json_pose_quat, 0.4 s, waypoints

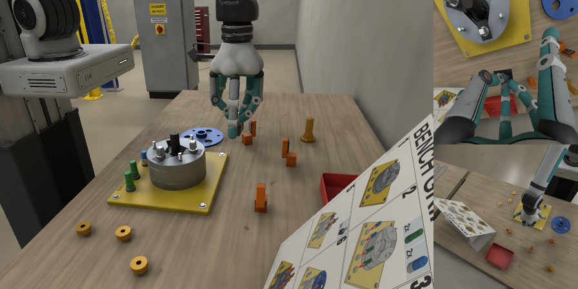R 545 -115 159, -1 -2 -100, 93 36 -1, 7, tips 0 -12 146, 95 -31 143, 6 9 146, -8 10 146, -89 -29 145. Base. Camera 626 -697 392, -19 87 -46, 98 20 -4
{"arm": {"position": [0.545, -0.115, 0.159], "rotation": [0.002, 0.567, 0.824, -0.009], "gripper": 0.007, "thumb": [0.000, -0.012, 0.146], "index": [0.095, -0.031, 0.143], "middle": [0.006, 0.009, 0.146], "ring": [-0.008, 0.010, 0.146], "little": [-0.089, -0.029, 0.145]}, "base": [0.000, 0.000, 0.000]}

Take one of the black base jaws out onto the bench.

{"arm": {"position": [0.586, -0.117, 0.079], "rotation": [0.012, 0.708, 0.706, -0.011], "gripper": 0.000, "thumb": [0.000, 0.004, 0.136], "index": [0.101, -0.033, 0.139], "middle": [-0.003, -0.001, 0.138], "ring": [0.002, -0.003, 0.136]}}
